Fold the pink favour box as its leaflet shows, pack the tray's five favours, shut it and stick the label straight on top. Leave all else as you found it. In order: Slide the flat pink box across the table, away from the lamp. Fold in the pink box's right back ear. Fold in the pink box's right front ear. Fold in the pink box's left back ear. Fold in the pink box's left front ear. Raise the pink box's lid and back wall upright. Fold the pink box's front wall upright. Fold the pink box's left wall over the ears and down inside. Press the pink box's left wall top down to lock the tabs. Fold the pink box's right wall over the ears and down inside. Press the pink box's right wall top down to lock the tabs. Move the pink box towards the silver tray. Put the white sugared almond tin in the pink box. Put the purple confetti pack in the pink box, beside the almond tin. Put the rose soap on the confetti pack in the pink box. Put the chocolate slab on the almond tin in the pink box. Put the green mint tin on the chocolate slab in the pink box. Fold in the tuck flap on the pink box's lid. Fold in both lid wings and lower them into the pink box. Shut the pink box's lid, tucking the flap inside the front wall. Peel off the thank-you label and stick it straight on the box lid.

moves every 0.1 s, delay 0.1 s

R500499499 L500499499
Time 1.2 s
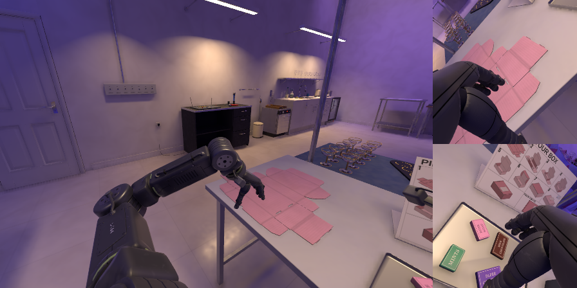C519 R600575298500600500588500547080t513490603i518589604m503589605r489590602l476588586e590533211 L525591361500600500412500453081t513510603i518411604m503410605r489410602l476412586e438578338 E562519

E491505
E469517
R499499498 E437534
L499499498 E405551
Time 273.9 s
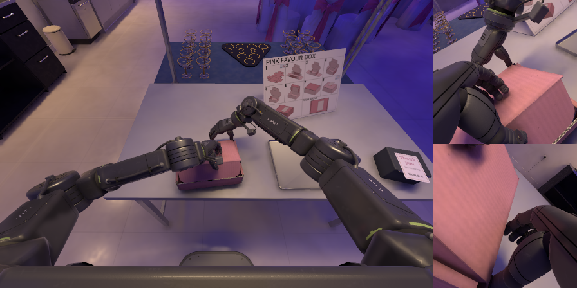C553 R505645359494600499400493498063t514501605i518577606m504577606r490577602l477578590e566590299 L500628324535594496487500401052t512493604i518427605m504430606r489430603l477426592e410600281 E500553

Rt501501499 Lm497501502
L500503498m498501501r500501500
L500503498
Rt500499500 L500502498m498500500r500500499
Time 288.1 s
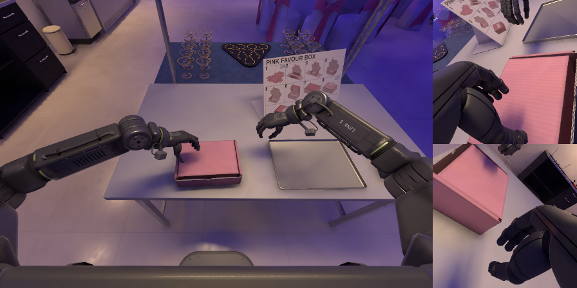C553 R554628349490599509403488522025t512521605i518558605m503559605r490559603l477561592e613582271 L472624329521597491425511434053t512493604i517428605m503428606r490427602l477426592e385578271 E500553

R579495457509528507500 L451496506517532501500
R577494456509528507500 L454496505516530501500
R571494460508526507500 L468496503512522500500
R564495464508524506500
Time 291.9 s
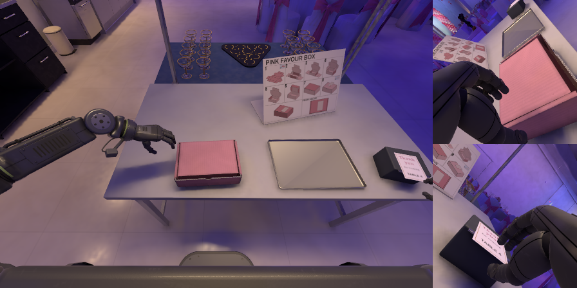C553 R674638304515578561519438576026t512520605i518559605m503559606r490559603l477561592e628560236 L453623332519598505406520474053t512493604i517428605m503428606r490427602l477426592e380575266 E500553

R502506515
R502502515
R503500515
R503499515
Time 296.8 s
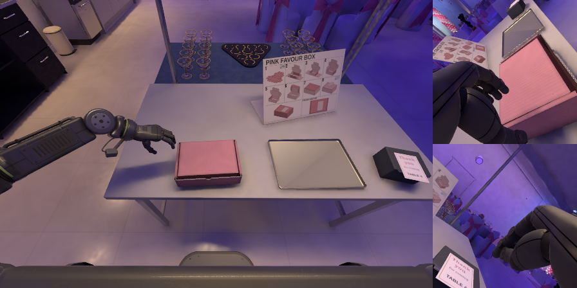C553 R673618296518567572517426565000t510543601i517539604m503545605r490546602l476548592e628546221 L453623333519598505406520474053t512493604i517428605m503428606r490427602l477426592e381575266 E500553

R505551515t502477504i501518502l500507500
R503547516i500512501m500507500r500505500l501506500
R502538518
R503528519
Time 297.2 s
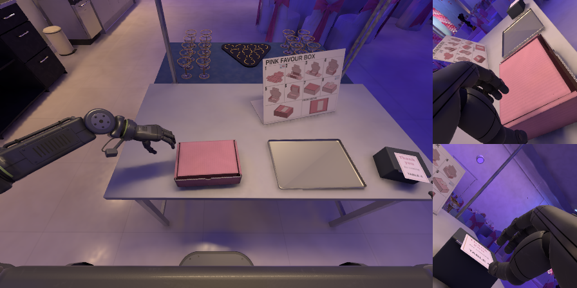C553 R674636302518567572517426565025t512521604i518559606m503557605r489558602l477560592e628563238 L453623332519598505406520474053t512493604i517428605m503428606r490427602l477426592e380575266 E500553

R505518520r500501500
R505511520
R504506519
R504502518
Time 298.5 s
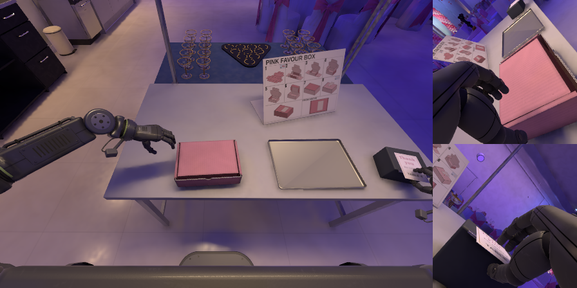C553 R678641315518567572517426565025t512520605i518558606m503558605r489558602l477561592e624574248 L453623332519598505406520474053t512493604i517428605m503428606r490427602l477426592e380575266 E500553

R500496498i500493500r500495500
Rt500505500i500493500m500494500r500494500l500494500
Rt500505500i500493500m500494500r500494500l500494500
Rt500505500i500493500m500494500r500494500l500494500
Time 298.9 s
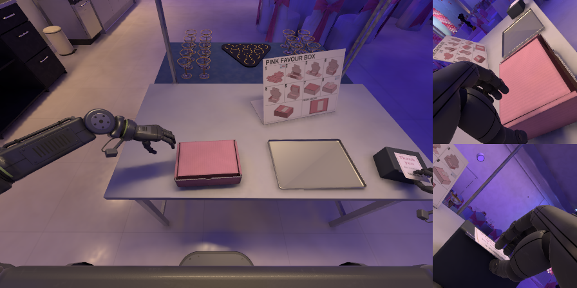C553 R678641315518567572517426565010t512527605i518549606m503550606r489551602l477554592e625574248 L453623332519598505406520474053t512493604i517428605m503428606r490427602l477426592e381575266 E500553

Rt500505500i500493499m500494500r500494500l500494500
Rt500505500m500494500r500494500l500494500
Rt500506500i500497499r500494500l500493500
Rt501507498i499494498m501497498r500494500l500492499
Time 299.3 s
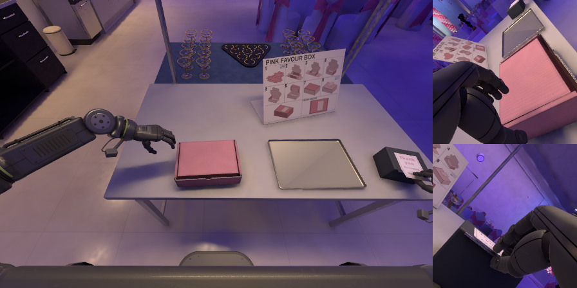C553 R678640315518567572517426565003t512530605i518545606m503546607r489544603l476547592e625574248 L453623332519598505406520474053t512493604i517428605m503428606r490427602l477426592e381575266 E500553

Rt502519492i499488495m501494496r500494499l501493499
Rt504528485i498482492m501490494r501494497
Rt504530484i498481491r502492496
Rt504527485i497481491m501490495
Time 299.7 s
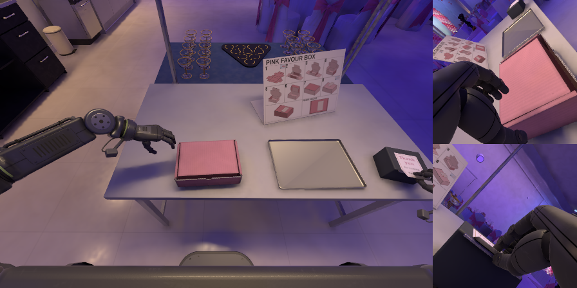C553 R678640315519567572517425564000t512534604i518544606m503545605r488543603l477540591e625573247 L453623332520598505406520474053t512493604i517428605m503428606r490427602l477426592e381575266 E500553

R499501497
R498499494
R497497491t504526486
R497496489
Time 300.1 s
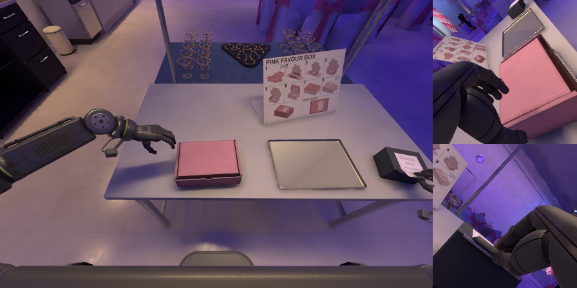C553 R678640315519566572516425564000t512535603i518544606m504545606r489543603l477540591e625573247 L453623332519598505406520474053t512493604i517428605m503428606r490427602l477426592e381575265 E500553

R496494486
R495493484t504525486i498480490m500489494r502491495
R494491482t504528484m500490495r502493497
R495492486i498480490r501497499
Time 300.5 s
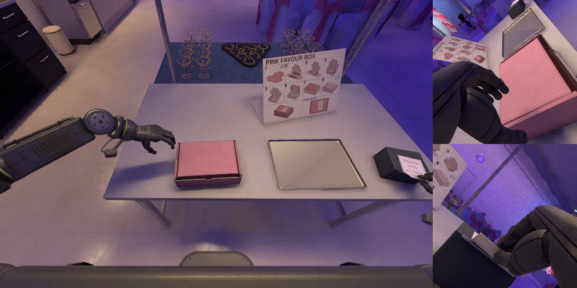C553 R677638311519567572517425565000t513536603i517544606m504544605r490538601l477540591e626570244 L453623332519598505406520474053t512493604i517428605m503428606r490427602l477426592e380575265 E500553

R495492488t504525486m500490495r500500501
R495489486t504523487i498478489m500488493
R495484483
R494479479i498479490r500498499
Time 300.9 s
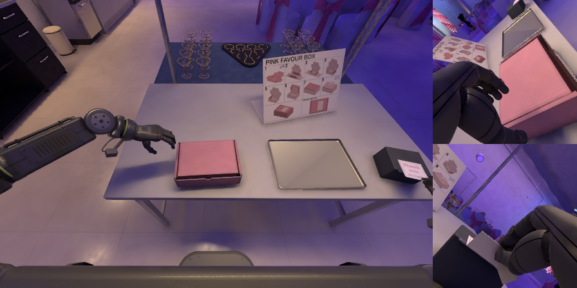C553 R675635306519567572517426565000t513538602i518544606m503545606r490537601l477540591e628563238 L453623332519598505406520474053t512493604i517428605m503428606r490427602l477426592e380575265 E500553

R493471478
R493463479
R494456480
R494452480
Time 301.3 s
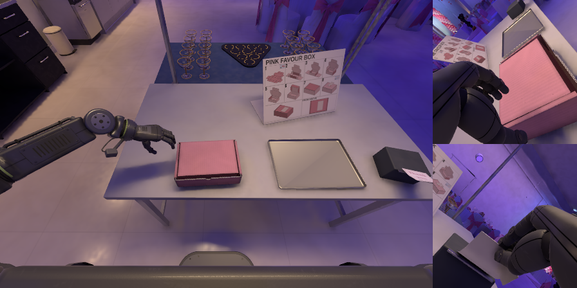C553 R674624300519567572517426565000t513537602i518544606m503544606r490535600l477540591e629553228 L453623332519598505406520474053t512493604i517428605m503428606r490427602l477426592e381575266 E500553

R495458483
R496472489
hold
hold
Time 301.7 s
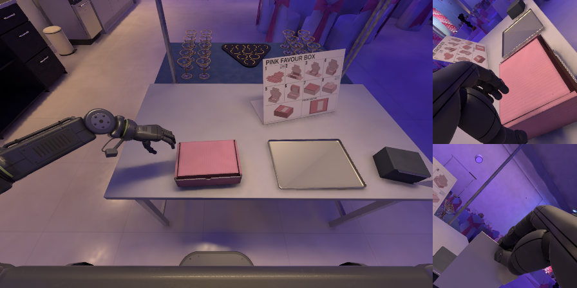C553 R673614296519567572517426565000t513537603i518544606m503544606r490535600l477540591e627545220 L453623333519598505406520474053t512493604i517428605m503428606r490427602l477426592e381575266 E500553

R500498499
hold
Rt503524487
hold
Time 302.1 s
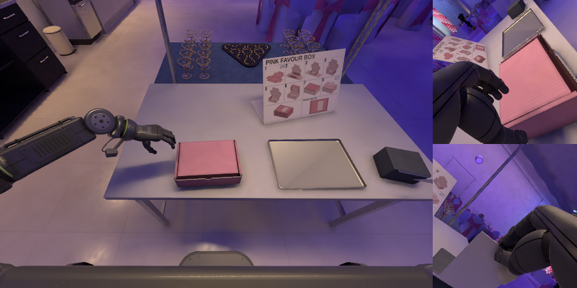C553 R673614295518567572517426565000t513537603i518544606m503544606r490535600l477540591e627544220 L453623333519598505406520474053t512493604i517428605m503428606r490427602l477426592e381575266 E500553

R488499502501499500500 L506501503t500494501i500505500m500505500r500505500l500504500
R468500507501498500500 L519502511
R449500511501497500500 L531504518t500495500m500505499r500505500e519509527
R436501513501496500500 L537506521t500496500i500505500m500506500r500505500l499503499
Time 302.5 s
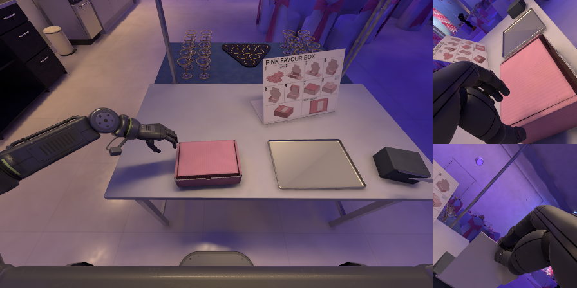C553 R665614297517567573516425565000t512537603i518544606m503544606r490535600l477540591e627543218 L458623336520598505406520474043t513488605i517432605m503433606r490432602l477430592e384577270 E500553

R430500513502496500500 L532505518501500500500t500497500i500505500m500505500r500505500l500503500
R428498514502496500500 L520503510t500496500i500505500m500505500r500505500l500504500
R429497515502496500500 L509501504t500496500i500505500m500506500r500505500l500505500
R429496515501496500500 Lt500496500i500505500m500505500r500505500
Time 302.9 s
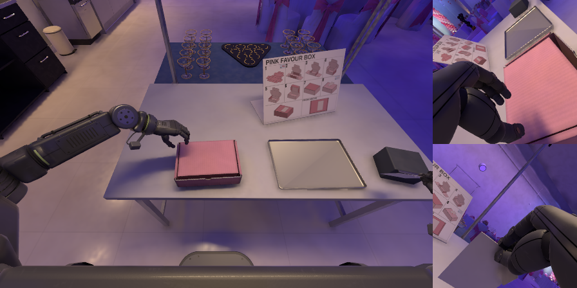C553 R642614302515565574514424564000t512537603i518544606m503544606r490535600l477540591e626541215 L466625340519598505406520474033t513484605i517438605m503439605r490438602l477435592e389579277 E500553

R429497515501495500500 Lt500495500i500506500m500505500r500505500l500504500
R430497514501495500500 Lt500495500i500506500m500506500r500505500l500505500
R431498513502495500500e504514511 Lt500495500i500506500m500506500r500505500l500505500
R431500512 Lt500495500i500506500m500506500r500505500l500505500
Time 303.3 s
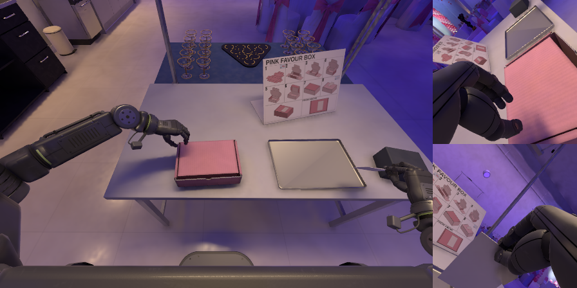C553 R620613307512564576510423563000t512537603i518544606m503544606r490535600l477540591e627543218 L467625340519598505406520474020t513479605i517445606m503446606r490444602l477441592e389580277 E500553

R432500512502496500500t502524487 Lt500495500i500506500m500506500r500505500l500505500
R432499512501496500500 Lt500494500i500506500m500506500r500505500l500505500
R432498512501495500500 Lt500494500i500506500m500506500r500505500l500505500
R431498512501496500500 Lt500494500i500506500m500506500r500505500l500505500
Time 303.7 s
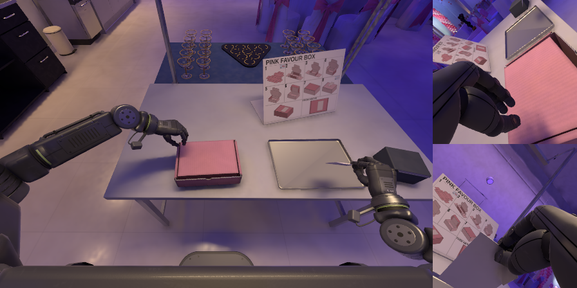C553 R597613312509563577508422563000t512537603i518544606m503544606r490535600l477540591e629551226 L467625340519598505406520474007t513472605i517453606m503453606r490451602l477447592e389580277 E500553

R430498512502496500500 Lt500494500i500506500m500505500r500505500l500505500
R429498513502496501500 Lt500494499r500505500l500505500
R431497513501496500500 Lm500501499r500504500l500506500
R435496512501496500500 Lt501490497i500506498m500503498
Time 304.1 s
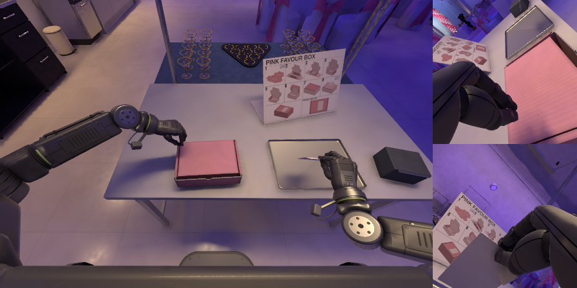C553 R574612316506562579505421561000t512537603i518543606m503544606r490535600l477540591e628563241 L467625340519598505406520474000t513467605i517458605m503458606r490457603l476453592e389580277 E500553

R438496511501496500500e484547537 Lt502480491i499511495m500505497
R437497511501496500500e478559526 Lt504470484i498516492m501508496
R436498511501497500500e470569519 Lt505471483i498517491
R435498511502497501500e462572517
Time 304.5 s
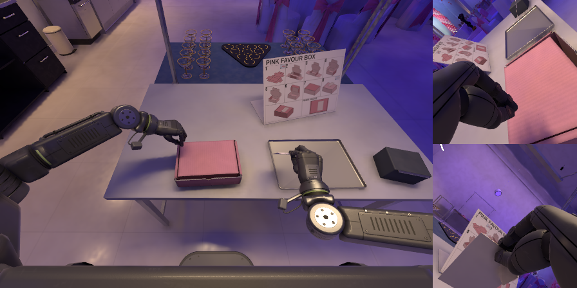C553 R556612320503561579502421561000t512537603i518543606m503544606r490535600l477540591e624575251 L467625340519598505406520474000t512461603i518459605m504459605r490458602l477456592e389580277 E500553

R434497511502496501500e455570515 Lt505475485m499508495
R433496513502496500500e448567512
R434495514502496500500e441564507
R433495514502496500500e434561502 Lm502507496
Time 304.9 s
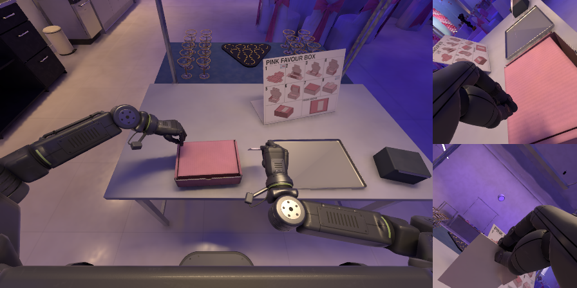C553 R534611324500560580500420560000t512537603i518543606m503544606r490535600l477540591e610598256 L467625340519598505406520474000t511459602i518459605m502460604r490458602l477456592e389580277 E500553

R433495513502496500500e428556497 Lt506477486i498516492
R432496513502496500500e423550493
R434498514502496500500e422541489
R442504512502496500500e432530490
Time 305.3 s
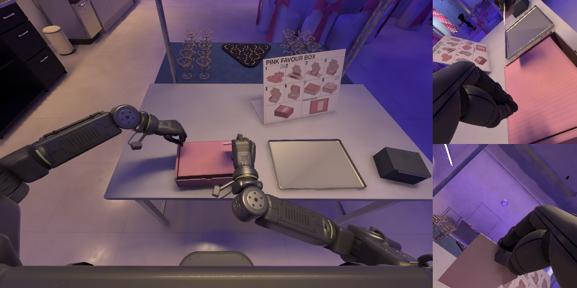C553 R512610329497559581498419559000t512537603i518543606m503544606r490535600l477540591e587618256 L467625340519598505406520474000t512459602i518459605m504459605r490458602l477456592e389580277 E500553

R453508509e449518495
R470508505m501488493
R485504502
hold
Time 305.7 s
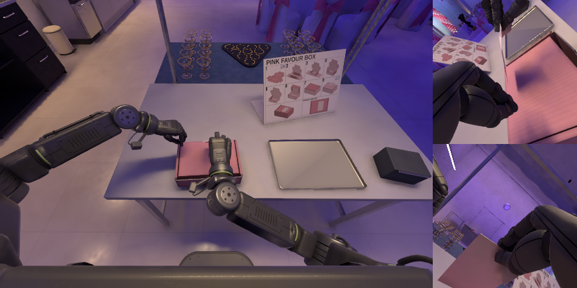C553 R497612332495558582497418558000t512537603i518543606m507544606r490535600l477540591e568626254 L467625340520598505406520474000t512459602i518460605m504459605r490458602l477456592e390580277 E500553

Rm497490494
hold
hold
Rt505524487i498482491m501487492
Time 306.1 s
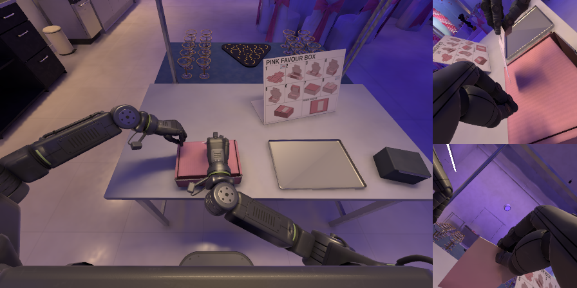C553 R496612332495557582496418557000t510537603i518542605m502545606r490535600l477540591e567626254 L467625340520598505406520474000t512459602i518460605m504459605r490458602l477456592e390580277 E500553

L501499499
R502500499 L502499499
hold
hold
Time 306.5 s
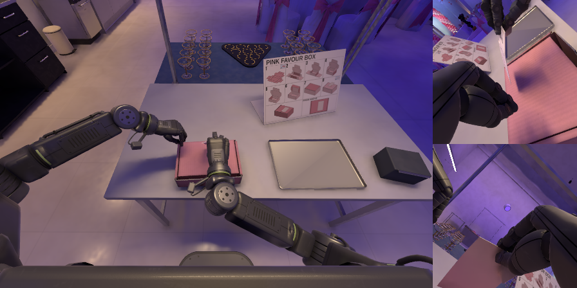C553 R496612332495557582496418557000t511537603i518542605m505545606r490535600l477540591e568626254 L467625340520598505406520474000t512459602i518460605m504459605r490458602l477456592e390580277 E500553

R502499499
hold
hold
R501500499500500501500
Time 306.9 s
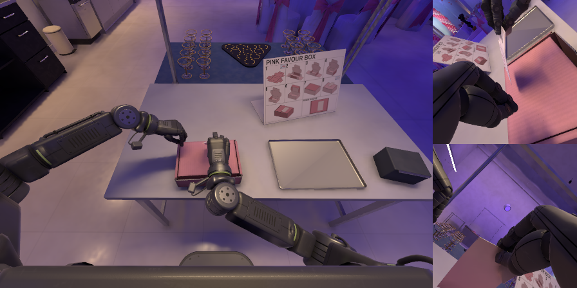C553 R497612332495557582496418557000t511537603i518542605m505545606r490535600l477540591e568626254 L467625340520598505406520474000t512459602i518460605m504459605r490458602l477456592e390580277 E500553

R500505502500503505500t506525487m499487493
R499511506500506509500
R498515508499508513500
R498516508499508514500
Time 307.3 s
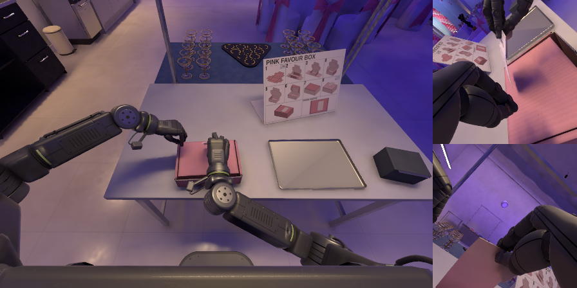C553 R496615334494557582506418557000t511537603i518542605m507545606r490535600l477540591e565627253 L467625340520598505406520474000t512459602i518460605m504459605r490458602l477456592e390580277 E500553

R499511505499506510500
hold
R501502500
Rt507525486m497486492
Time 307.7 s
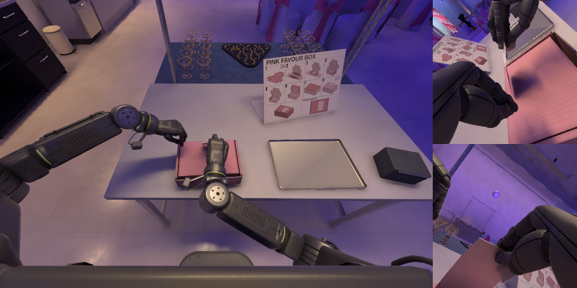C553 R496618336494557582516420558000t511537603i518542605m507545606r490535600l477540591e561627252 L467625340520598505406520474000t512459602i518460605m504459605r490458602l477456592e390580277 E500553

hold
hold
R500501499500504501500
R499503499500507501500
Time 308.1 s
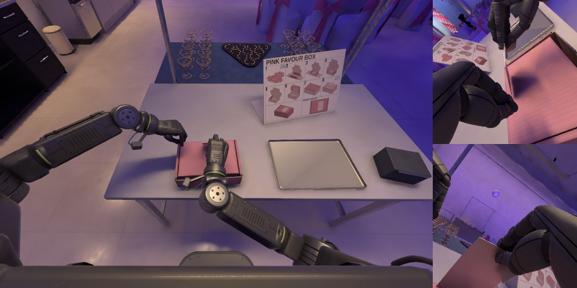C553 R496618336494557582516420558000t511537603i518542605m505545606r490535600l477540591e561627252 L467625340520598505406520474000t512459602i518460605m504459605r490458602l477456592e390580277 E500553

R500506498500507501500
R501508496
R502510494499502500500
R502510493
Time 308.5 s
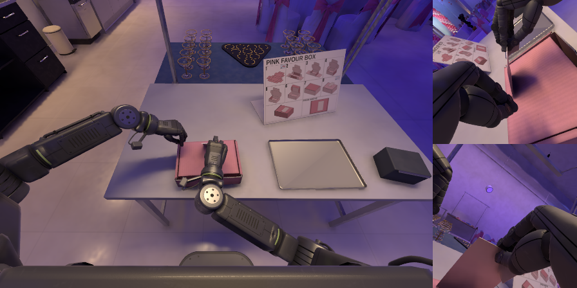C553 R496621335499558582521420557000t511537603i518542605m505545606r490535600l477540591e558628250 L467625340520598505406520474000t512459602i518460605m504459605r490458602l477456592e390580277 E500553

R501511492498500500500
R500511491t508525486m499486491
R500512490498500500500
R500513490497500500500
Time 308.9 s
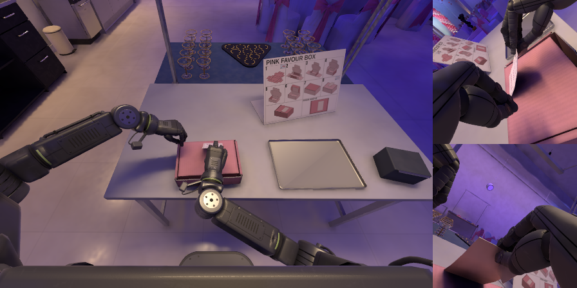C553 R496625332499559581521421558000t511537603i518542605m504545606r490535600l477540591e558629248 L467625340520598505406520474000t512459602i518460605m504459605r490458602l477456592e390580277 E500553

R500513491497500500500
R500512491497500500500
R501512492496500500500
R501512492496500500500
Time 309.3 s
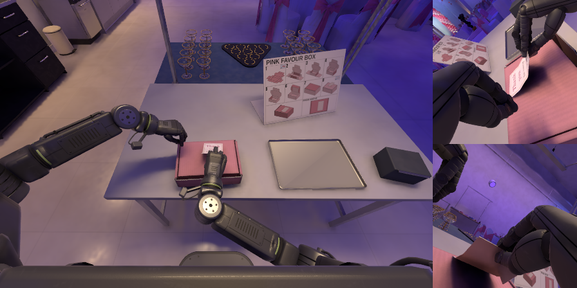C553 R496629330499562578521423561000t511536603i518542605m504545606r490535600l477540591e558629246 L467625340520598505406520474000t512459602i518460605m504459605r490458602l477456592e390580277 E500553

hold
R501504496t509526486i498483492
hold
hold
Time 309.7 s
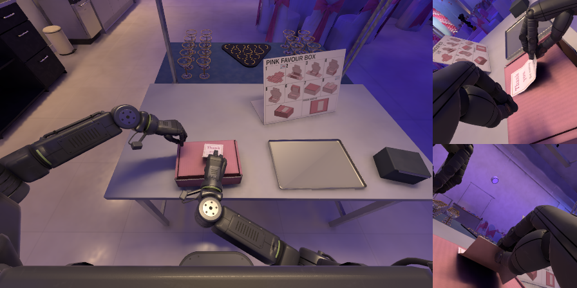C553 R496631328499564577521425563000t512536603i518543606m504544606r490535600l477540591e559629245 L467625340520598505406520474000t512459602i518460605m504459605r490458602l477456592e390580277 E500553

R501500499
hold
R502500499500498500500
R504499499500494500500
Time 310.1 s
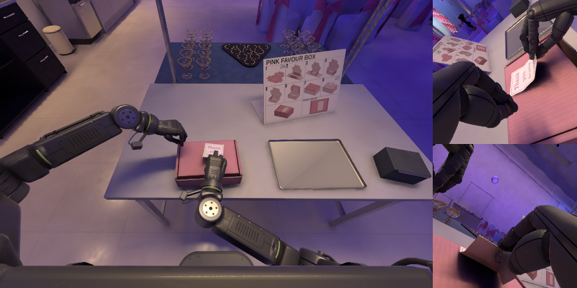C553 R496631328499564577520425563000t512536603i518543606m504544605r490535600l477540591e559629245 L467625340520598505406520474000t512459602i518460605m504459605r490458602l477456592e390580277 E500553

R505499498500491500500
R506499498500489500500
R505499498500490500500
hold
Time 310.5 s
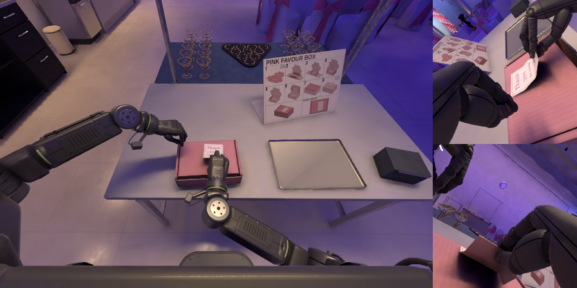C553 R497631328491564576513425565000t512536603i518543606m504544605r490535600l477540591e565628245 L467625340520598505406520474000t512459602i518460605m504459605r490458602l477456592e390580277 E500553

hold
hold
hold
R501499499500498500500 L514502502
R502499499500497500500 L527506506
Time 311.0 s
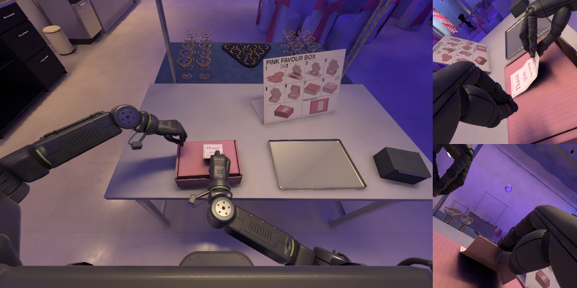C553 R497631328489564576511425565000t512536603i518543606m504544605r490535600l477540591e567628245 L467625340520598505406520474000t512459602i518460605m504459605r490458602l477456592e390580277 E500553

R502499499 L538510508
L542511509
L542511510501500499500
L542510509
